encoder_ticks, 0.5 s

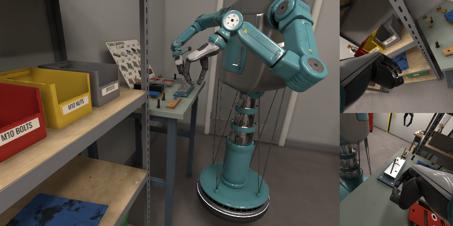R joints 42 88 -73 111 124 -47 -56, 272 -331 915, -34 16 -93, 50 86 -4, 0, tips 18 37 106, 19 54 108, 6 44 64. L joints 25 47 -12 127 42 -91 30, 446 287 1031, -1 -1 -100, -99 10 0, 12, tips 15 -34 124, 24 -60 125, 6 -60 125. Torso joints 374. Base. Camera 740 991 1210, -26 -89 -37, -96 26 3
2528,3050,1217,3313,3454,1513,1407,0,18,37,106,19,54,108,6,44,64,2331,2581,1910,3498,2529,1008,2389,12,15,-34,124,24,-60,125,6,-60,125,374,0,0,2048

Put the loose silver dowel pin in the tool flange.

2578,2907,1245,3174,3479,1318,1479,0,18,40,104,19,52,106,6,44,64,2331,2581,1910,3498,2529,1008,2389,12,15,-33,124,24,-60,125,6,-61,126,374,0,0,2048
